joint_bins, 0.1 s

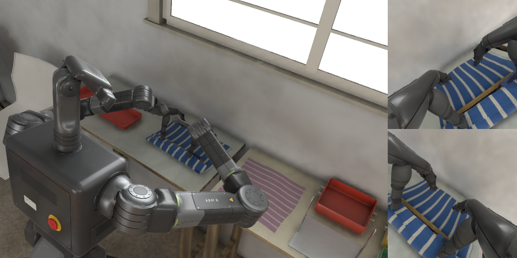R joints 79 39 -71 109 48 -70 63, 553 -81 825, 1 21 -98, 99 15 4, 96, tips 15 -12 123, 21 104 125, 4 106 125, -12 107 122, -28 104 102. L joints 70 29 -58 103 43 -77 54, 568 47 825, 0 -21 -98, -98 19 -3, 96, tips 15 12 123, 21 -106 124, 4 -106 125, -13 -107 122, -28 -105 102. Torso joints 179. Base. Camera -319 -608 1757, 65 41 -64, 58 -81 7

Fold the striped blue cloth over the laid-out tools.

128 128 128 128 128 128 128 255 128 128 128 128 128 128 128 128 128 128 128 128 128 128 128 128 128 128 128 128 128 128 255 128 128 128 128 128 128 128 128 128 128 128 128 128 128 128 128 128 128 128
